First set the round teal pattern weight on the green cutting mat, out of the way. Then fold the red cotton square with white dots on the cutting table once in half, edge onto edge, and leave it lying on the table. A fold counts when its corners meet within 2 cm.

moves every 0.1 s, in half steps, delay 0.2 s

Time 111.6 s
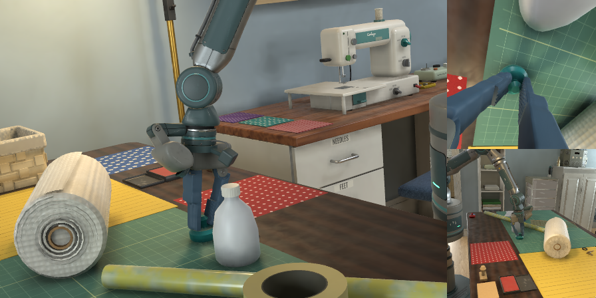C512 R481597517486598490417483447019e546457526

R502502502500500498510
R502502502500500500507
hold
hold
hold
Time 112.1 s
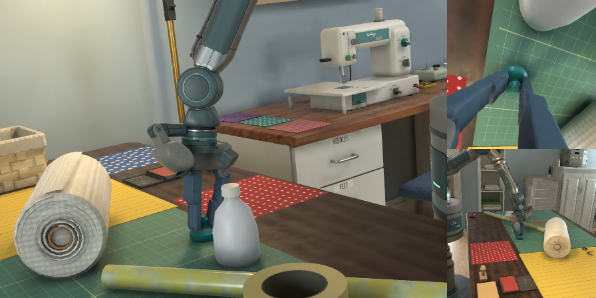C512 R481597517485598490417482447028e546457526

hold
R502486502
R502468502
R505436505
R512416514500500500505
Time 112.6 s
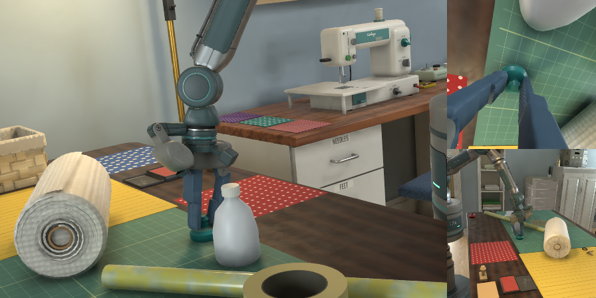C512 R481595517485598490417482447026e547455526

R527422542
R545448574500500500508
R559476595
R564490602498500502504
R566498602
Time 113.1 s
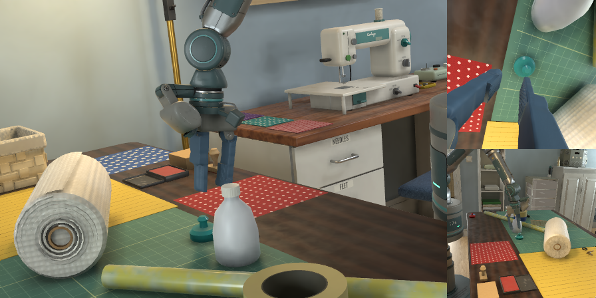C512 R488580530485598490417482447035e557443533

R566500602500500500504
R567500600
R567500600500500500504
R566500602
R566500602500500500504
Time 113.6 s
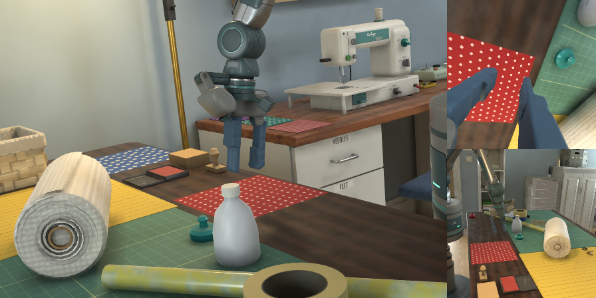C512 R505581555484598489418480447047e565437548

R565500600
R565500600500500500503
R561500595
R557500586
R543500563502500500500
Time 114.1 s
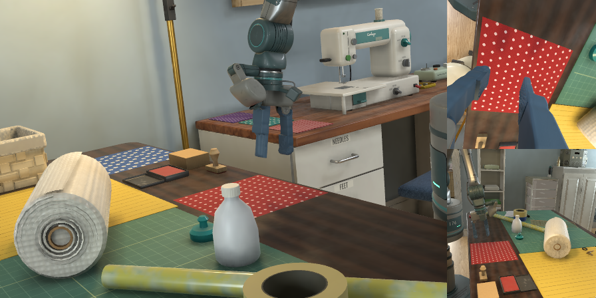C512 R521581580483598488418479447054e573436564

R529500540
R515498519
hold
hold
hold
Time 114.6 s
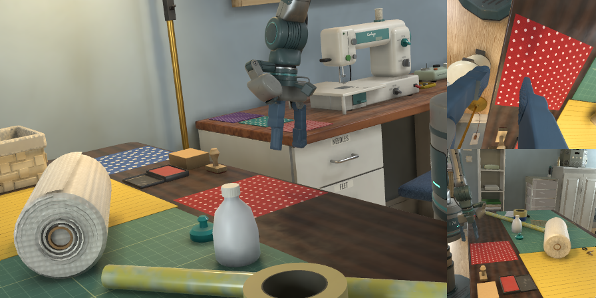C512 R527581590482598488418479447054e577436570

R500514498
R500532498
R500560498
R498574498
R500578498
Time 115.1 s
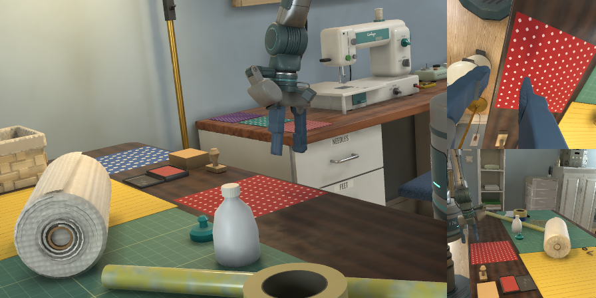C512 R527587590483598489418479447054e573440572

R502564498
R502546498
R502530498
R500514498
R502504498
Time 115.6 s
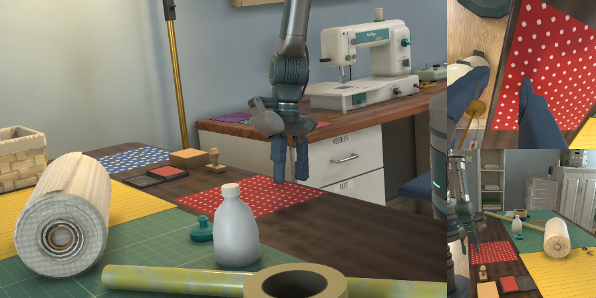C512 R527603590483598488418479447054e565451578

hold
hold
R504502499497500504500
R506502499494500509497
R512504502489500516500
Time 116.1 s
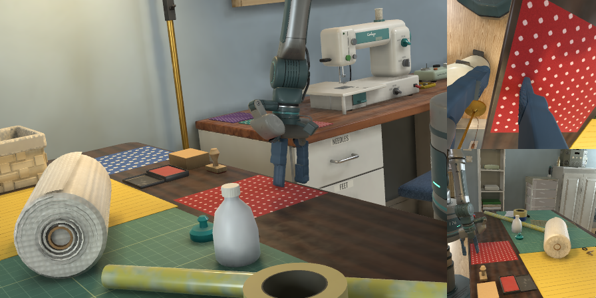C512 R527603590482598488418478447054e565451578

R517504505484500521494
R521504508481500527500
R521504510478502530496
R521504510478502532500
R521504510478500532500
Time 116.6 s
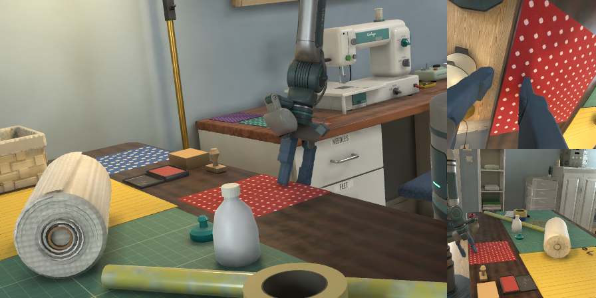C512 R530603592463590476425456451044e572454589

R519504508480500531500
R517502507483502527496
R515502505486502520500
R511502504492500513489
R506502501495500505500
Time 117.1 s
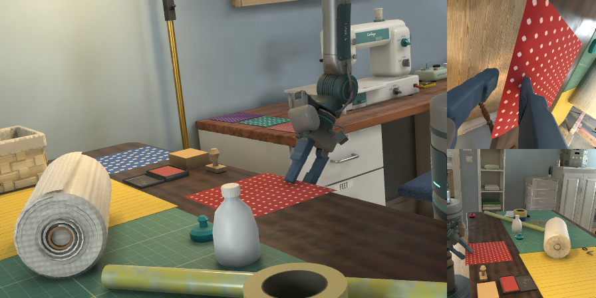C512 R534603594442573463439431461040e581463604

hold
R503502496
R503502496500500498489
hold
hold
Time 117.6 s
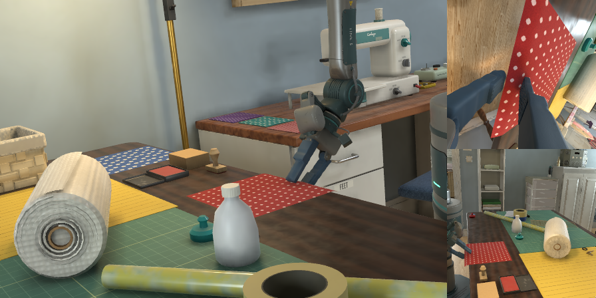C512 R534603595440570462441429462018e582465606

hold
R503502496500500500482
hold
hold
hold
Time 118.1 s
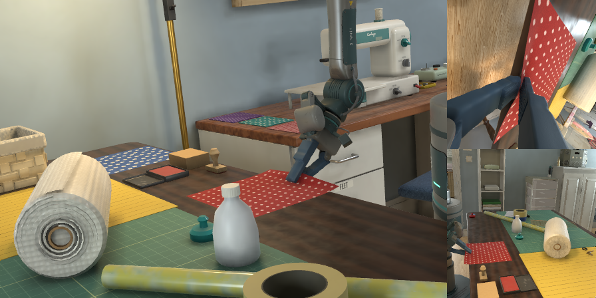C512 R534603595440570462441428462002e582465606

hold
hold
R501496496503500494500
R497486493506500489500
R490470490512500480500
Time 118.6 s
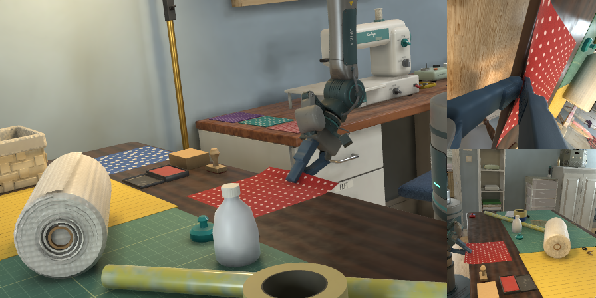C512 R534603595440571462441429462002e582464605

R486456487517498475500
R483450484520498469500
R479454482520500467500
R475458481523500466500
R473464481522500468500
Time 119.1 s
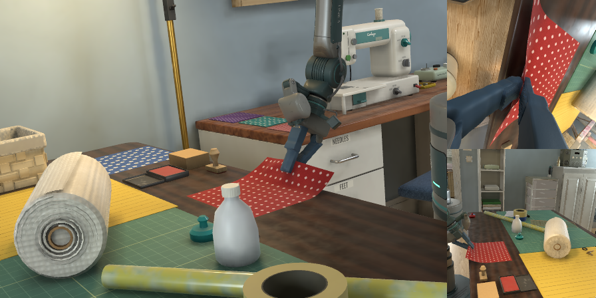C512 R530594592458586472427449454002e578448589

R471470480522500470500
R470474478520500471500
R464478475520500471500
R460482472520500469500
R457490468520500467500
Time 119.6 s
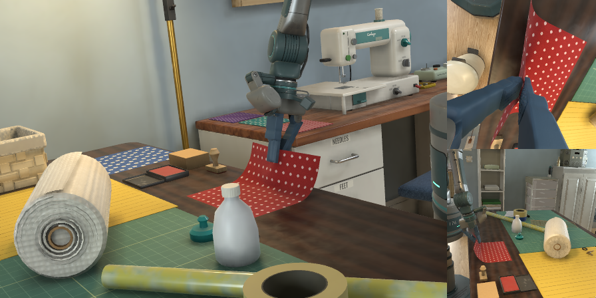C512 R522587587482598488418479447002e571440570

R454496465520500467500
R450502464522500468500
R446510463522500470500
R446518463522502470500
R448528464520502471500
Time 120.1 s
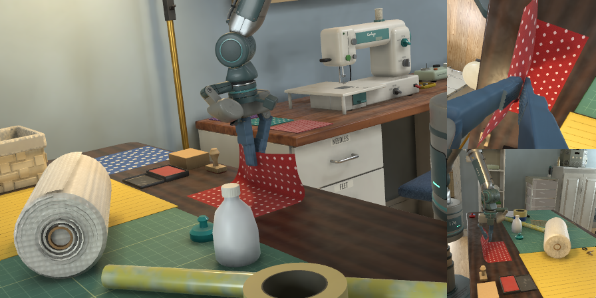C512 R510587579510599506417512446002e557447556

R452532464519500475500
R457534469517498477500
R464534473514500480500
R470534478511500484500
R475532481508500487500
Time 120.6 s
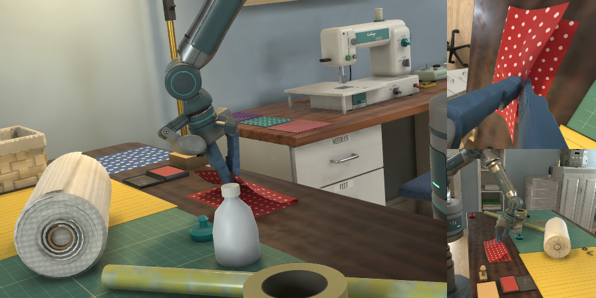C512 R497594571532593520422538450002e542467546

R481526484508500491500
R488518490505500493500
R495508495
hold
hold
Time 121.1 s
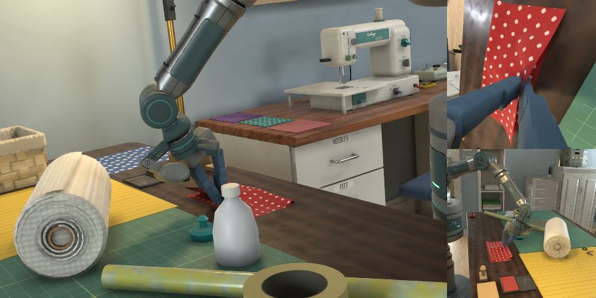C512 R492601567540588525426547453002e536480542

hold
hold
hold
R502498502
hold
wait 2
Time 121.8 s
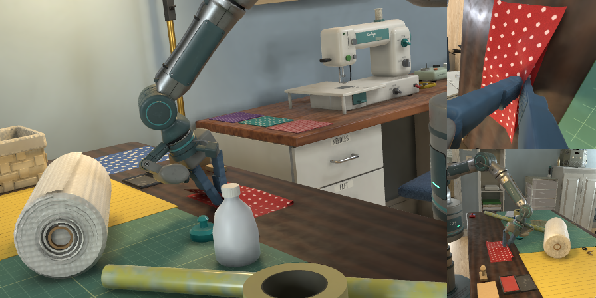C512 R492601568540588525426547452002e536480542

hold
hold
hold
R502496500500500500523
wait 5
R498496498500500502500
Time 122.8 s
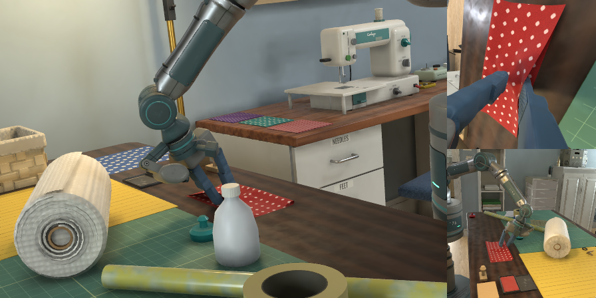C512 R492601568540588525426547452025e536480542

R491494492497500506500
R482484486492500513507
R477474483486500520500
R480456486483500525513
R495440495480500529500
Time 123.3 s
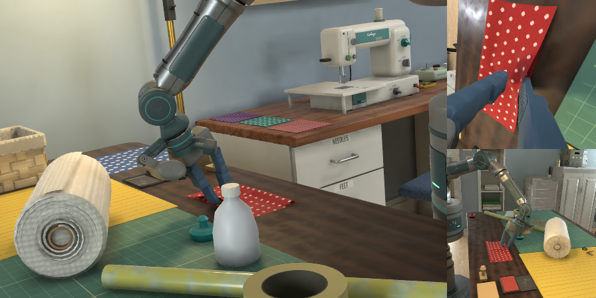C512 R489598565533592521422539450029e538475542

R509424498480500531512
R522414492480500531500
R530410479483500525515
R537412468486500520500
R535426468489500514507
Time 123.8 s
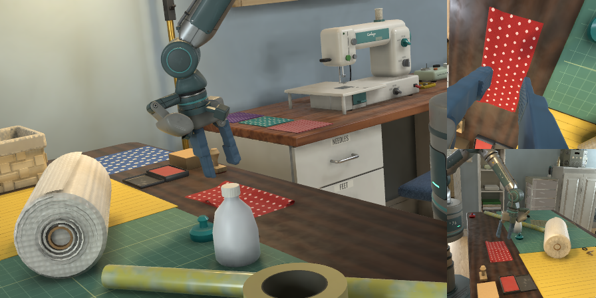C512 R491581563508599506416510446064e552450546

R529446475492500511500
R519468485495500505500
R510484492
hold
hold
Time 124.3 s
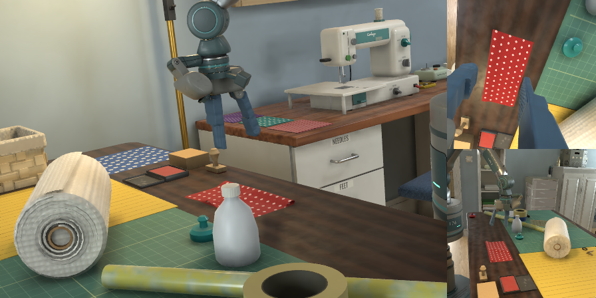C512 R497569557500600500416500446071e563438544

R502498500
hold
hold
hold
hold
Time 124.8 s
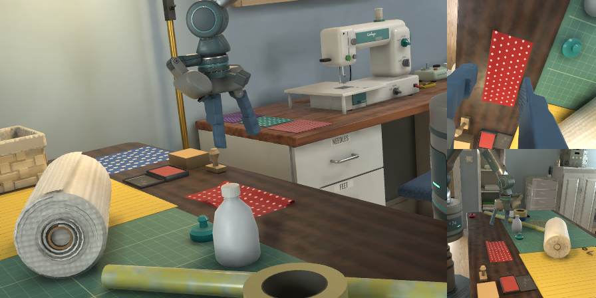C512 R497569557500600500416500446071e563438544

hold
hold
hold
hold
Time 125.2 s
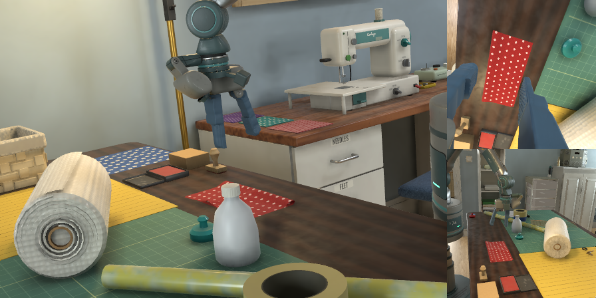C512 R497569557500600500416500446071e563438544

hold
hold
hold
hold
hold
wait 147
done
